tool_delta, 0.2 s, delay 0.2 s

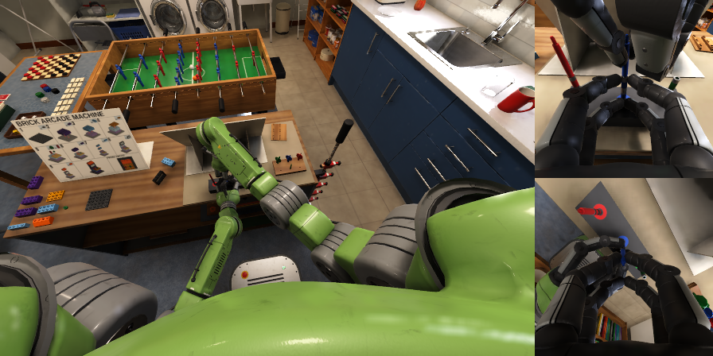R -164 658 393, 1 100 1, 42 -2 91, 2, tips 19 -9 147, 18 8 148, -18 6 146, -18 -6 146. L -180 716 390, -18 34 92, 98 0 19, 7, tips 19 12 146, 18 -11 147, -18 -6 147, -18 8 147. Base. Camera 1546, 0 87 49, 100 0 0

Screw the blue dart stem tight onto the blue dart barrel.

R501498501500500514498t500508496i500486493m500490495r500510495 L500500500500500500493t500495498i500508497m500507497r500494497 B500500500
